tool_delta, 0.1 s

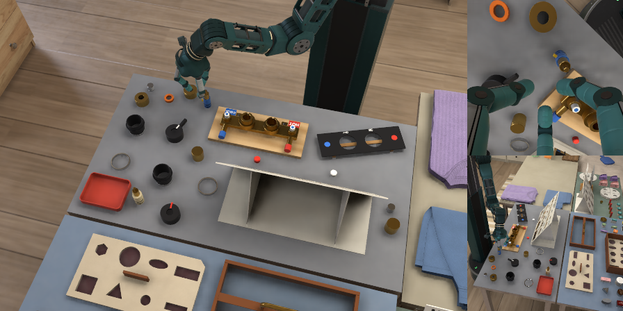R -155 1193 985, 1 100 -1, 99 -1 -13, 31, tips 0 -24 153, 21 12 153, -21 12 152. Base. Camera 1321, -3 85 53, 100 3 0

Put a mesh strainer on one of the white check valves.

R523447497501500502499t500500500i500500500m500500500
